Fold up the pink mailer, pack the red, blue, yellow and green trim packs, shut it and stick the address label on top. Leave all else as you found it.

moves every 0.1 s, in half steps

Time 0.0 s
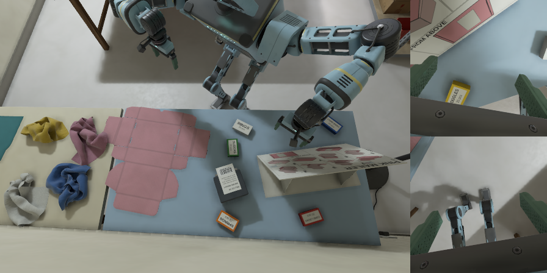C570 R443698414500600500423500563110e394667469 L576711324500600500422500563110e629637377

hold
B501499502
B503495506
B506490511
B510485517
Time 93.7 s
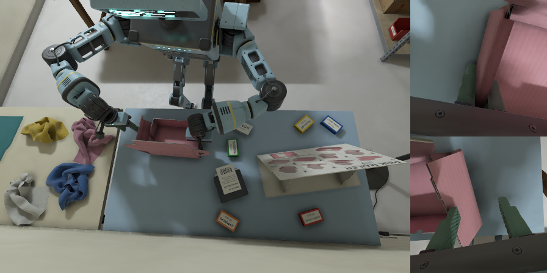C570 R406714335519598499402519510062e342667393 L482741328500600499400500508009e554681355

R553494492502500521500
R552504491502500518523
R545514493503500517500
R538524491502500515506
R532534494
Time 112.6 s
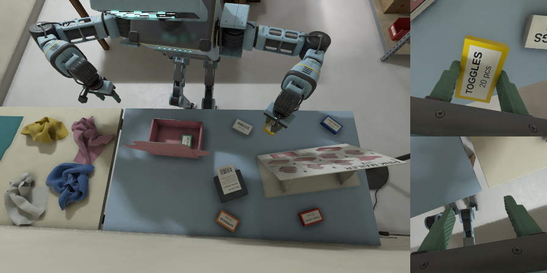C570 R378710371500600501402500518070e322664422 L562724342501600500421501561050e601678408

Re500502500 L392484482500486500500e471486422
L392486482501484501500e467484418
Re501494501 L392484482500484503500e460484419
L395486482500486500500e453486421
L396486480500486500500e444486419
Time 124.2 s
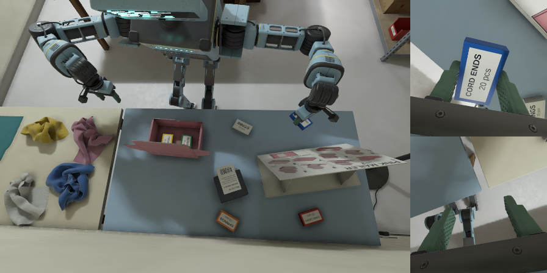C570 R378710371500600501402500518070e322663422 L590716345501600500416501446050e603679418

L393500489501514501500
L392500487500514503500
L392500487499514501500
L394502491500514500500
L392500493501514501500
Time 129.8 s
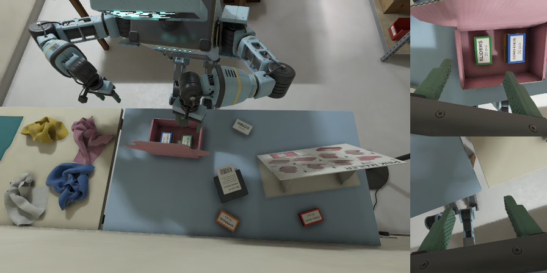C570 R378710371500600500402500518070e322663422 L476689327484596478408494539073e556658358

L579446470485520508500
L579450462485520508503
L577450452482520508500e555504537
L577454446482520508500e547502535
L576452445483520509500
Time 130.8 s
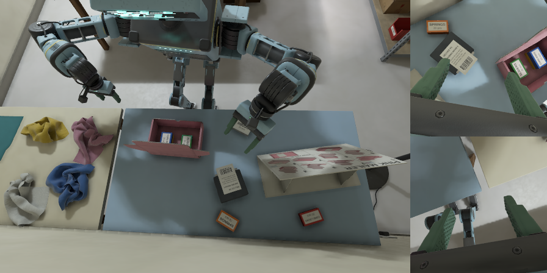C570 R378710371500600500402500518070e322663422 L519661301456581461432498573079e579662373

L547472467490510505500
L515492489496504502504
L499498499
hold
L500500500500498500497
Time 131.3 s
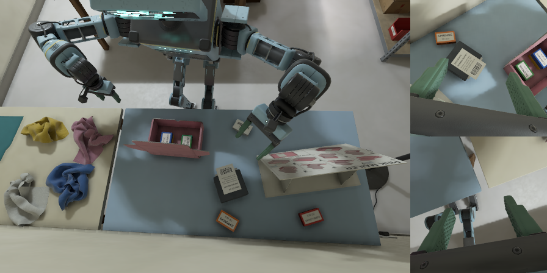C570 R378710371500600500402500518070e322663422 L525657297452578459436500577083e579662373

hold
L499500501500500500507
Le503490506
hold
hold
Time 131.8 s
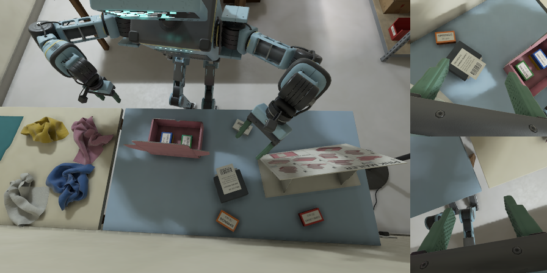C570 R378709371500600500402500518070e322663422 L525657297452578459435500576080e579661374

hold
B500501500
B499503499
B498505498
B498507497
B497509496
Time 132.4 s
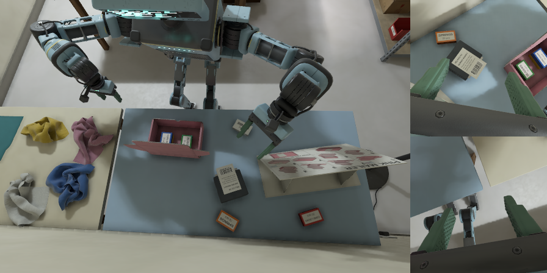C570 R380710372500600500402500519070e323663423 L526657297452578459436500577080e581661374

B497511496
B496512495
L501500499 B496514494
B495516493
B494518493
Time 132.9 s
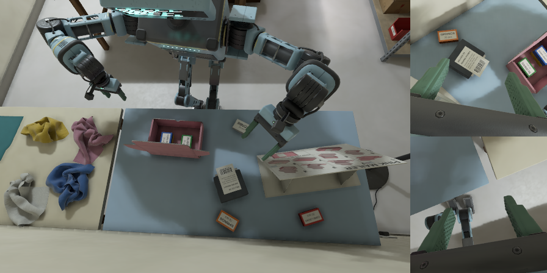C570 R385710374500600501402500521070e330663427 L530657296451578461437500578080e586661372

B494520493
L501500501 B494522492
B493523490
B492525490
B492527490
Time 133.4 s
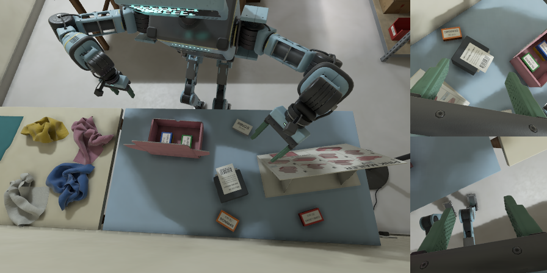C570 R395710378500600501403500524070e342663433 L537658295450578462440500580080e596661369

B492528489
B491529488
B491530488
B490532487
B490533487
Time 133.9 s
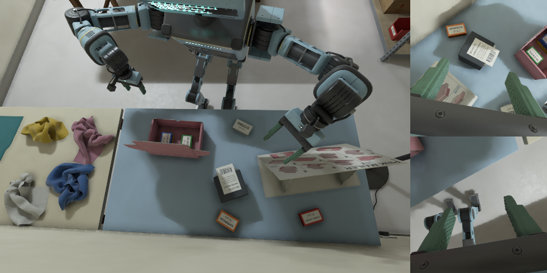C570 R409710383500600500404500529070e358663440 L546657294448578465444500583080e609661365

B490534486
B490535486
B489536486
B489537486
B488538485
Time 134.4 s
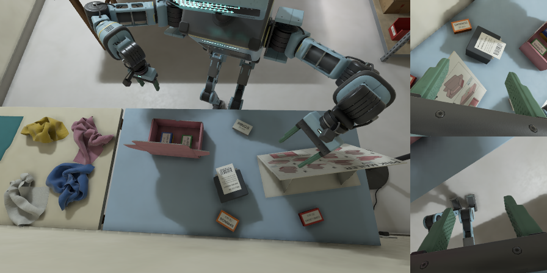C570 R425710388500600500406500534070e377663447 L558657291446578467448500586080e624661359

B488539484
B488539484
B489539484
B489540485
B488540484
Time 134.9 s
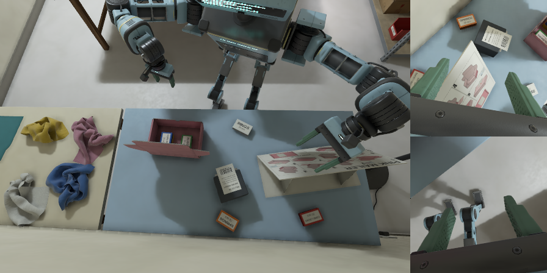C570 R443710392500600500408500539070e399663455 L569657288444578471454500589080e640661352

B488540484
B488540484
B488540484
B488540484
B488541484
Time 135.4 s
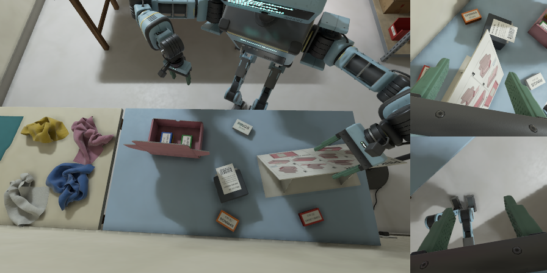C570 R462710396500600501411500545070e421663461 L582657284443578474459500591080e655661343

B488540484
B488539484
B488539485
B489538485
B489537485
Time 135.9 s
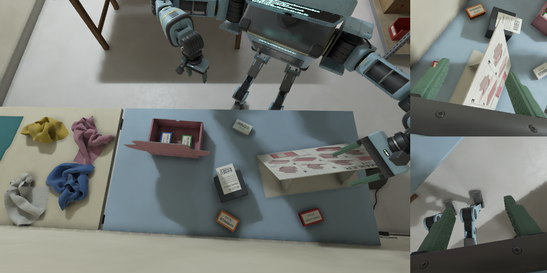C570 R480710398500600500414500550070e444663465 L593657279441578478465500594080e671661334

B489537486
B489536486
B490535486
B490534486
B490533487
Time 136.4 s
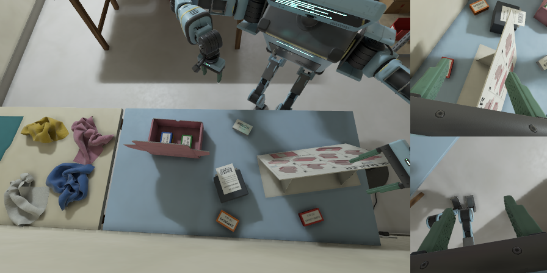C570 R497710399500600501416500555070e465663468 L604657274440578481470500595080e684661324

B490531488
B491530488
B491529488
B492527489
B492526490
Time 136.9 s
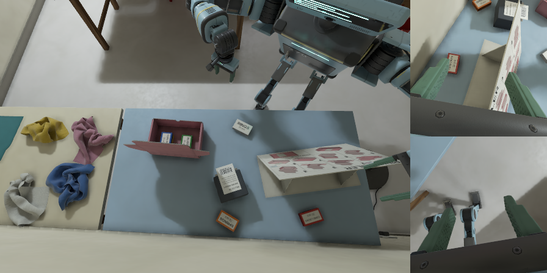C570 R511710399500600501419500559070e482663470 L612658269439578484474500597080e694661316

B493524491
B493523491
B494521491
B494519492
B494517493
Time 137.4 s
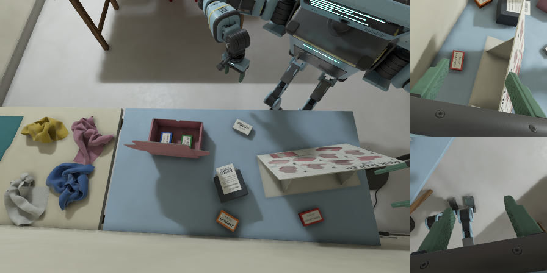C570 R522710399500600501421500561070e495663470 L618658266439578486478500597080e702661310

B495516494
B496514495
B497512495
B497510496
B497508497
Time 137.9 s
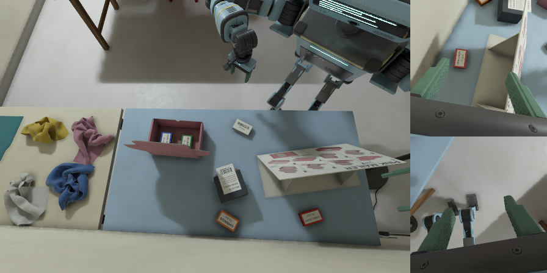C570 R528710398500600501422500563070e503663470 L622658263438578487480500598080e706661306

B498506498
B499504498
hold
hold
hold
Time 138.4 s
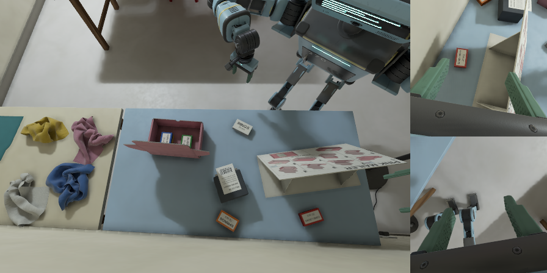C570 R530710398500600501423500563070e505663471 L622657263438578487480500598080e707661305

hold
hold
L499526472
L498552446500502500500
L498566441
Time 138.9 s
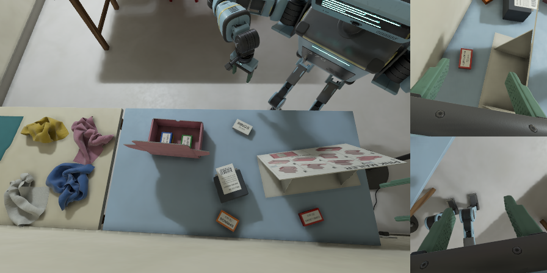C570 R530710398500600501423500563070e505663471 L622665255438578488481500598080e706663304

L498568452
L500574473
L500580489
L501584496500500500500e528530505
L503586497e529526507
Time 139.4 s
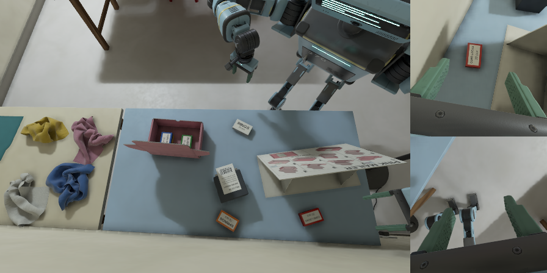C570 R530709398500600501423500563070e505663471 L622687250438578488481500598080e709672304

L503586500
L500586500
L500586500
L499584501
L494582500
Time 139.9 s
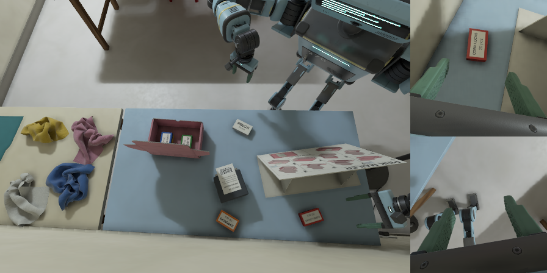C570 R530710398500600501423500563070e505663471 L622710250438578488481500598080e714680305

L491578498
L493548499
L499516501
hold
hold
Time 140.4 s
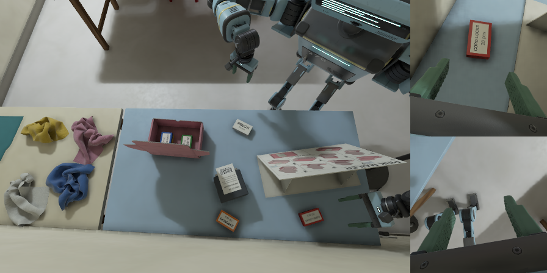C570 R530710398500600501423500563070e505663471 L621719250438578488481500598080e714684305

L476524494500498500500e480500492
L451548488500494500503
L440558485500494500500
L444558487500496500493
L446556488
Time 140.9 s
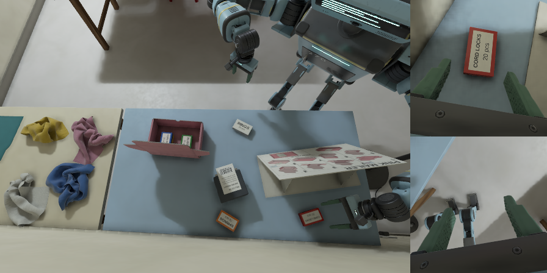C570 R530710398500600501423500563070e505663471 L608732247439578486478500597076e704688302

L447552489500498500500
L457542493
L472528495499500501484
L484518499
L490508499
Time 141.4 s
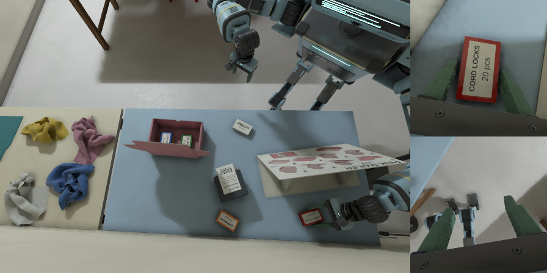C570 R530710398500600501423500563070e505663471 L599741245438577486477500597060e694693301

L494504500
hold
hold
L500498500500498500484
hold
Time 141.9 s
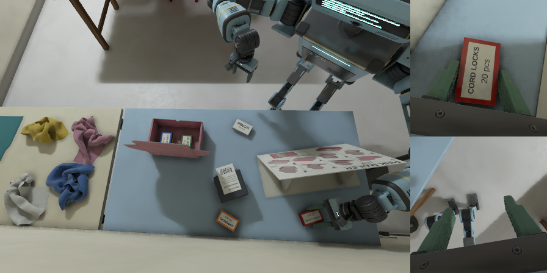C570 R530710398500600501423500563070e505663471 L599741245438577485477500597051e693693301

L500500500
hold
hold
L500500500500500500491
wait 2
L508486500
L520470502
L543452507e543474501
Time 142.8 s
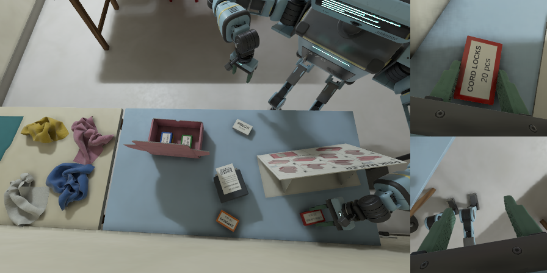C570 R530710398500600501423500563070e505663471 L601738245438577485476500597050e696692301

L560442512e560468506
L566436512501502499500e563470512
L561432507e556470513
L553428505
L543422504500500500500
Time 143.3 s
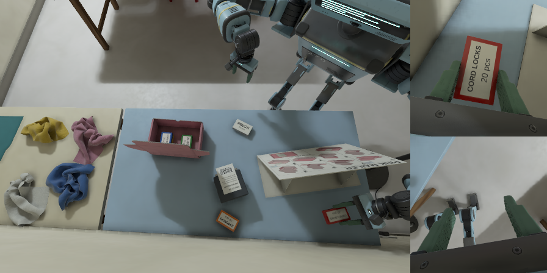C570 R530710398500600501423500563070e505663471 L617720248439578486477500597050e711683304

L527414503
L511410500
L501406499
L499404499
L499402501e480462495
